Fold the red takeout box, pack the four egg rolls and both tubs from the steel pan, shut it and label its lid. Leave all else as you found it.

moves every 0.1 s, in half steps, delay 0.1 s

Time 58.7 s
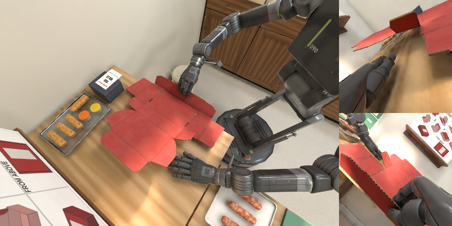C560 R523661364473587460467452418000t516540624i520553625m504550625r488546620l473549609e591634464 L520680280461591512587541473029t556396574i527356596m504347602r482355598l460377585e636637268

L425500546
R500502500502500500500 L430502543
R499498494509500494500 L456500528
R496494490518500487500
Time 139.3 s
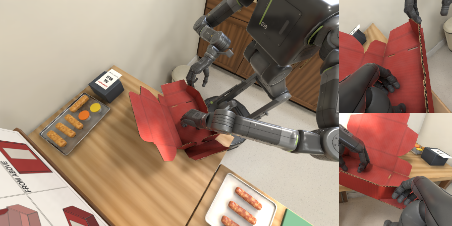C560 R537659376502590457406487469045t515517624i521577625m504577625r487578621l473580610e553647478 L529666325501600498572498430030t515476624i521431625m504431625r488430621l473429610e617611283

R473490450e482494452
R485494446e489498447 Lt501497501
R501496445i500502500e496502444 Li501498501
R513498447e503506445
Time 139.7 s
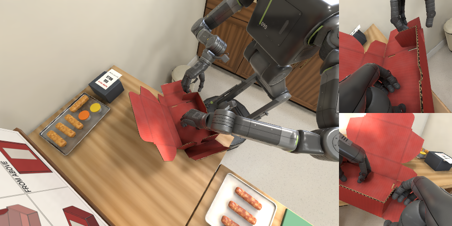C560 R532657366502590456406487469045t515517624i521576625m504578626r487578621l473580610e549646468 L529666325500600498571499430030t515477624i521432625m504431625r488430621l473429610e617611283

R526502449i500502500e509508446 Lt500497500
R531504454e512508451 Li500498500
R520502472e507504470
R507502491
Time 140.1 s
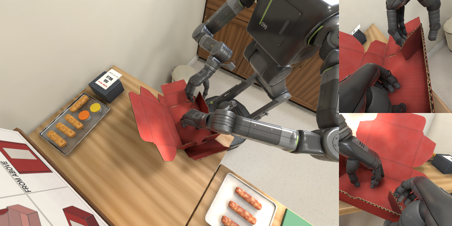C560 R536657355501590456406487469047t515517624i521578625m504578626r487578621l473580610e551647457 L529666325500600498572498430030t515476625i522431626m504431625r488430621l473429610e617611283

hold
Ri500499500
Li500499500
L502526502
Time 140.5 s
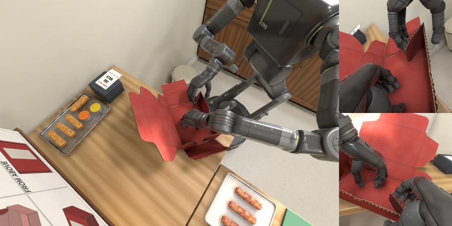C560 R537657354501590456406487469047t515517624i521579625m504578626r487578621l473580610e551647456 L529666325501600498572498430030t515476625i521431625m504431625r488430621l473429610e617611283

Lt500498499
Ri500499500
hold
hold
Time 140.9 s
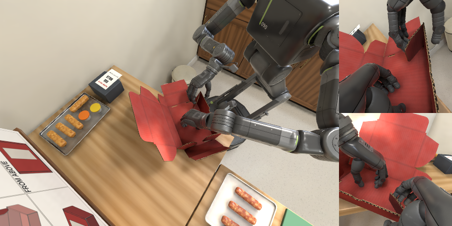C560 R537657354501590456406487469046t515517624i521578625m504578626r487578621l473580610e551647456 L529666325501600498571498430030t515476624i521431625m504431625r488430621l473429610e617611283

Ri501499500
Ri501498500
Rt500505500i501500500m500494499r500495500l500497500 Li499499501
Ri500501500
Rm500494500l500497500 Lt500496501
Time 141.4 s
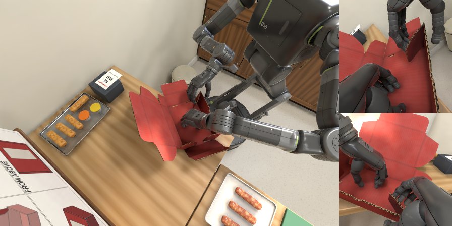C560 R537657354501590456406487469043t515519624i522577625m504575625r487576621l473579610e551647456 L529666325500600499571499430030t515477624i521431625m504431625r488430621l473429610e617611283

Rt500504500m500496500r500495500l500497500
Rm500496500l500496500
Rt500503500m500495500r500495500 Li500498500
Rt500503500m500495500r500496500l500496500 Lt501497500
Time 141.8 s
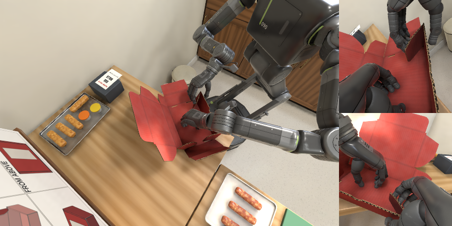C560 R538657354501590456406487469036t515523624i521579625m504570625r487570621l473575610e551647456 L529666325500600498571499430030t514476625i520431626m504431625r488430621l473429610e617611283

Rt500503500m500495500r500496500l500496500
Rt500503500m500501500r500496500l500496500 Li501499500
Rt500499500m500499500r501500500
Rt500509498i499495500m500497499 Lt501497499
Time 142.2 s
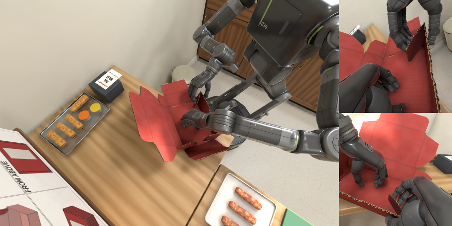C560 R537657354501590456406487469032t515525624i521578625m504566626r487566621l473570610e551647456 L529666325501600498571498430029t515475625i521430625m504431625r488430621l473429610e617611283

Rt501514496i499492499m500495498r500502500
hold
Rt501510497i500494499m500494498r500498500l500498500
Rt500506499m500494499l500497500
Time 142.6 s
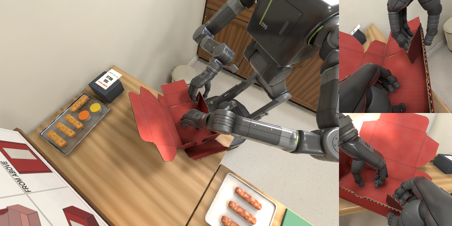C560 R538657354502590456406487469020t516533622i520572625m504564624r487567621l473569610e551647456 L529666325501600498571498430030t515476624i521430625m504431625r488430621l473429610e617611283

R496498503i500497500 Lt500497500
Rt500506499i500498500m500495499r500498500l500497500 Li500500501
Rt500507499i500497500r500497500
Rt500507498m500495499l500497500
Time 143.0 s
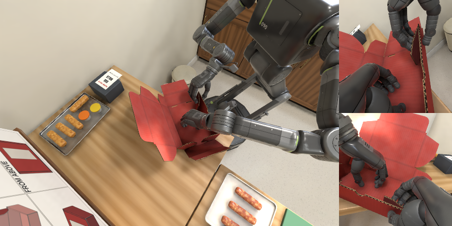C560 R538657354501590456406487469013t516536622i521568624m504560624r488564621l472566610e551647456 L529666325500600499571499430030t515476624i521431625m504431625r488430621l473429610e617611283

Rt500507498i500497499r500497500
Rt500507498m500495499l500497500
Ri500498500r500498500 Lt500496500
Rm500496499 Li499499500
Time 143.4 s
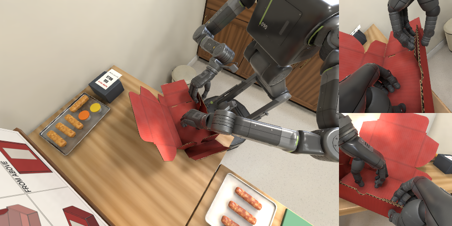C560 R538657354501590456406487469008t516538622i521564624m504557624r488561621l472563610e551647456 L529666325500600499571499430030t515476624i521431626m504431625r488430621l473429610e617611283

Rt500506498i500499500m500496499r500498500l500499500
Rt500507498i500498499m500495498l500498500
Ri500498500r500498500
R492500503500500498500t500505499i500499500m501496499r500499500l500499500 Lt501496500
R476502514503500491500t500502499i500501500m500499499r500501500l500501500
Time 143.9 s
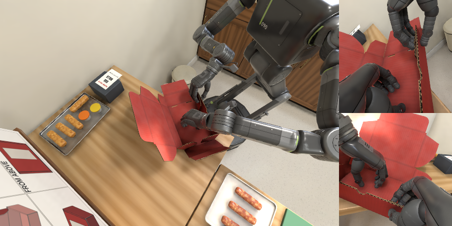C560 R538657354502590456406487469006t516539623i521562624m504557625r488558621l472560610e551647456 L529666325500600498571499430030t515476624i521431625m504431625r488430621l473429610e617611283

R460504529504500485500t500499500i500502500m500501500l500502500
R459502544504500489500t499499499i500503500m500502500r500503500l500503500
R464498551501500496500t498500499i500503500m500503500r500503500l500503500 Li501500500
R458494552494500501500t498502499i500503500m500503500r500503500l500503500
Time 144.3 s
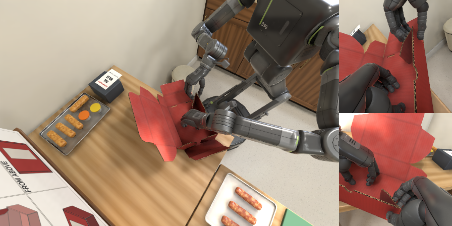C560 R532657360508590458405494469013t517533624i521565624m504558625r488560621l472562610e549646461 L529666325500600498571499430029t515475624i520430625m504431625r488430621l473429610e617611283

R443490548485498505500t498497499i500506501m500508500r500508500l500507500e497488576
R418484541469494507500t499488501i500513502m500513501r500510500l500513500e499484589 Lt501498500
R396474534457492511500t500484501i500514501m500514500r500514500l500514500e506484590
R383472530451490512500t500487501i500509500m500512500l500510499e507482578
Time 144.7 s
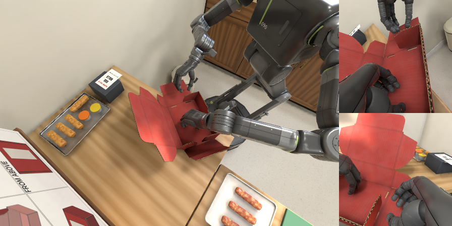C560 R518654369506583445406485468030t515527624i521574625m504568625r488569621l472572610e549643476 L529666325500600498572498430029t515475624i521430625m504431625r488430621l473429610e617611283

R379472525449490513500i500502500m500507500e500478557 Li500501501
R382492512461494511500i500498500e486476523
R388514499475498506500i500497500r500501500e470472491
R398530483t500499500
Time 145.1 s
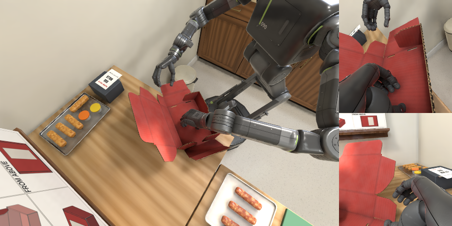C560 R491651372504562422410467470046t515517624i521578625m504577625r488577621l472579609e546637487 L529666325500600498572499430030t515476625i521432626m504431625r488430621l473429610e617611283

R408536473496500501500 Li501499500
R427536464500500498500
R446532457501502496500
R475524450503502491500 Lt500497500
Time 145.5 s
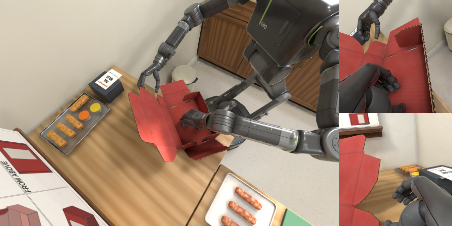C560 R476657367504561420410467470046t515517624i521577625m504577625r488578621l472579609e538630479 L529666325500600498572499430030t516476625i521431626m504431625r488430621l473429610e617611283

R497514450505500491500
R504506467505500493500
R502502487
hold
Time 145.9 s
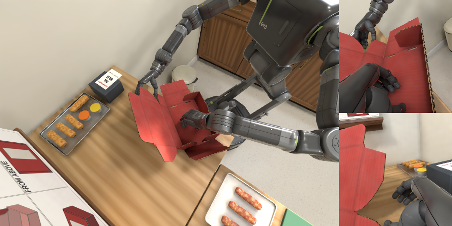C560 R475659358507562422409473470046t515517624i521577625m504577625r488578621l472579609e535628469 L529666325500600498572499430030t516476625i521431626m504431625r488430621l473429610e617611283

hold
Lt499497500
hold
R500500498 Li500499500
R502500498
hold
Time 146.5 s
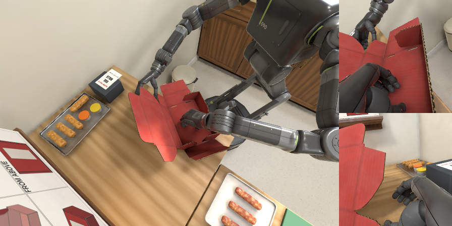C560 R475660358507562422409473470046t515517624i521577625m504577625r488578621l472579609e535628469 L529666325500600498572499430030t515476625i521431625m504431625r488430621l473429610e617611283

hold
Lt499498499
hold
R504500501503500491500 Li499500500
R513498504506500479500
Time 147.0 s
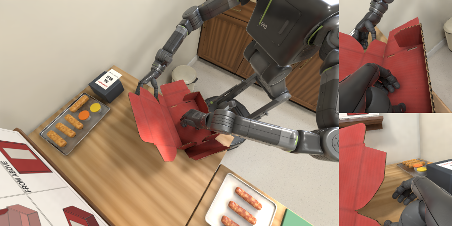C560 R476660358507562422409473470046t515517624i521577625m504577625r488578621l472579609e535628469 L529666325500600498572499430030t515476624i521431625m504431625r488430621l473429610e617611283

R519496505511498468500 Lt499497500
R523496504512498463500e477454506
R529496503512498463500e480462503 Li501500501
R535494502512498463500
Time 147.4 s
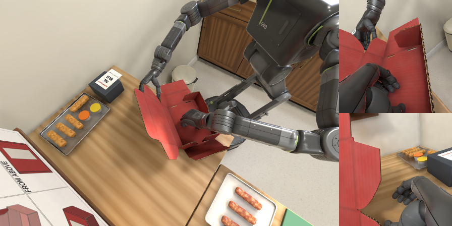C560 R481659359523564427405497468046t515517624i521577625m504577625r488578621l472580609e531620470 L529667325500600499571499430030t514476624i520431625m504431625r488430621l473429610e617611283

R541490501512500465500t501499501
R542488497511500470500 Lt500496500
R545488488506500479500
R547490478500500488500 Li501499500
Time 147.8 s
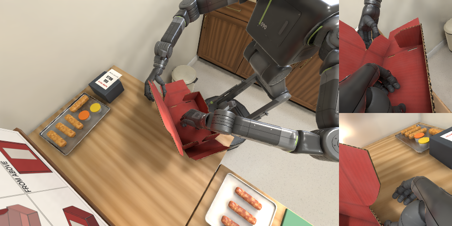C560 R489658359536563431407520469045t515517625i521577625m504577625r488578621l472580609e529618470 L529666325500600499572499430030t515477624i521432625m504431625r488430621l473429610e617611282

R543496466495500497500t501497500 Lt499496500i501498500
R535500457488502500500
R524504449486502502500e507520472
R509510446486502502500e508520462
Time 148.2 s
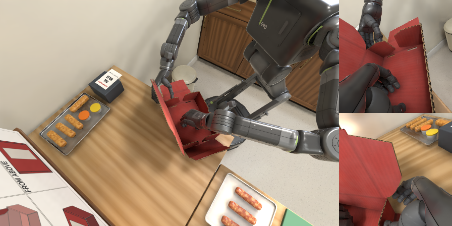C560 R497657353539559429408523469046t515516625i521577625m504577625r488578621l472580609e530620468 L529666325500600498572499430030t515475624i521430625m504431625r488430621l473429610e617611282

R499508458488502502500e508516466 Li500500501
R498506478e505510483 Lt499497501
Rt501500500
R500500500
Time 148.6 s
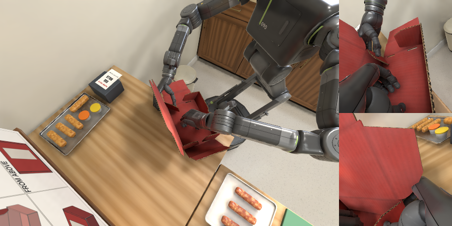C560 R499658344537553424407519468048t515515625i521577625m504577625r488578621l472580609e531623462 L529666325500600498572499430029t515475625i521431626m504431625r488430621l473429610e617611282

Lt499497500
Rt501501499
Lt499498499
R500500498501500504500t500501500i500496500m500495500r500495500l500493500 Li500499500
R502500500497502509500
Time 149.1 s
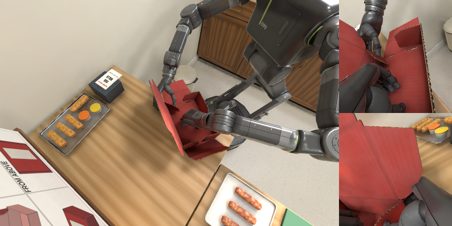C560 R499658345537553424407519468048t515515624i521577625m504577625r488578621l472579609e531623462 L529666325501600498572498430029t515475625i521431626m504431625r488430621l473429610e617611283

R504500499496502513500i500496500m500495500l500494500 Li500499500
R506500499495500515500i500496500m500495500r500495500l500494500
R504500499496500513500i500496500m500495500l500494500
Rm500495500r500496500l501494500
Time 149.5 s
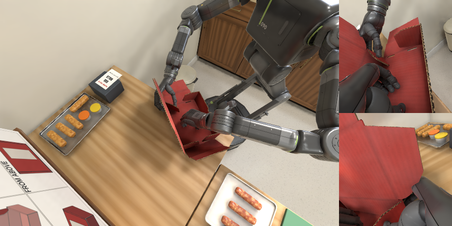C560 R499658345533554422406511468042t515515624i521573625m504571625r488572621l472572609e533626463 L529666325500600498572499430030t515476624i521431625m504431625r488430621l473429610e617611282

Ri501496500m500495500r500496500l501495500
Rm500495500r500496500l500495500 Lt500497500
Ri500497500m500495500r500496500l500496500
Ri500497500m500495500r500496500l500496500 Li501499500
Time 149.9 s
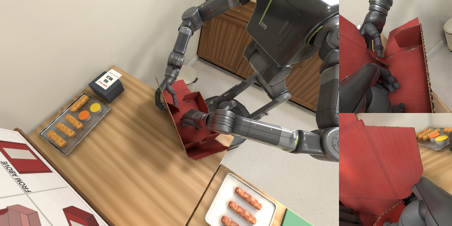C560 R500658345531554422406508468036t515515625i521567625m504564625r488566621l472564609e534627464 L529666325500600498572499430030t515476624i521431625m504431625r488430621l473429610e617611282

Ri500497500m500495500r500496500l500496500
Ri500497500m500495500r500496500l500496500
Ri500497500m500495500r500496500l500496500 Lt500498500
Ri500497501m500500499r500496500l500496500
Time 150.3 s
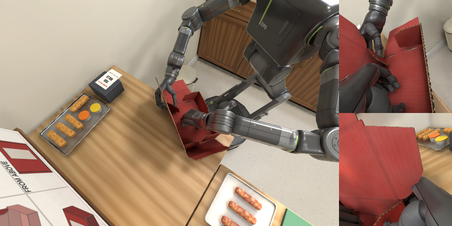C560 R500658345531554422406508468032t515515625i521564625m504559626r488561621l472559609e534627464 L529666325501600498572498430030t515475624i521430625m504431625r488430621l473429610e617611282

Ri500496501m500501500r500496500l500496500
Ri500495500r500495500l500496500
Ri500493500r499500500
Rt500506500i500498500m500499500r500499500l500501500 Li500499501
